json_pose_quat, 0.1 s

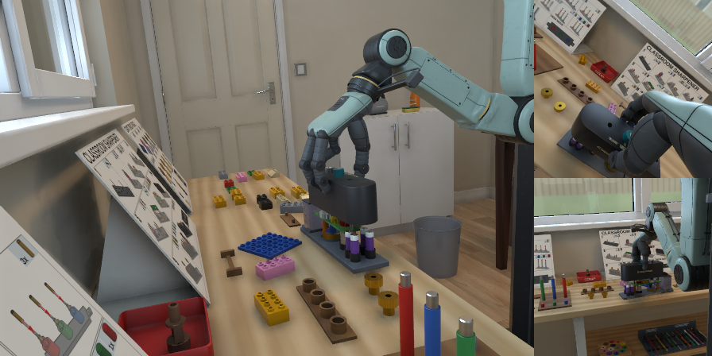R 499 -86 142, 0 1 -100, 99 -16 0, 52, tips 19 20 149, 31 91 150, 8 91 150, -14 51 68. Base. Camera 955 542 325, -42 -88 -21, -89 45 -9
{"arm": {"position": [0.499, -0.086, 0.142], "rotation": [0.004, -0.762, -0.647, -0.001], "gripper": 0.052, "thumb": [0.019, 0.020, 0.149], "index": [0.031, 0.091, 0.150], "middle": [0.008, 0.091, 0.150], "ring": [-0.014, 0.051, 0.068]}, "base": [0.000, 0.000, 0.000]}

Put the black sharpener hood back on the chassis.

{"arm": {"position": [0.500, -0.086, 0.135], "rotation": [-0.002, -0.762, -0.647, -0.004], "gripper": 0.037, "thumb": [0.021, 0.048, 0.143], "index": [0.029, 0.076, 0.147], "middle": [0.007, 0.077, 0.146], "ring": [-0.014, 0.051, 0.067]}}
